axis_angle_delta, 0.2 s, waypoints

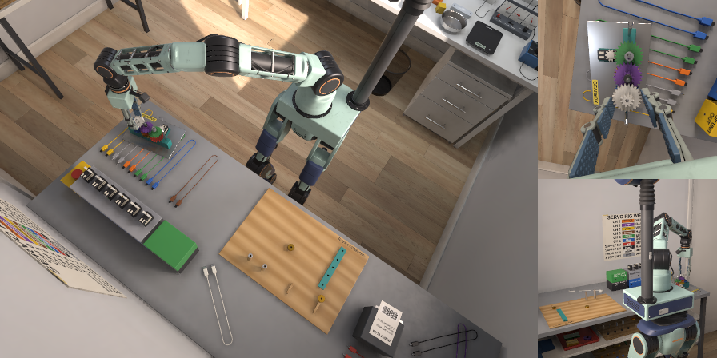R 434 -505 129, 0 0 -100, 87 49 0, 50. Base. Camera 781 187 1173, -39 -14 -91, -56 82 11

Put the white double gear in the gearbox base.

position: -0.1 0.0 -0.7; rotation: -0.53 0.85 -0.01 0.1; gripper: 4.4
base: 0.0 0.0 0.0
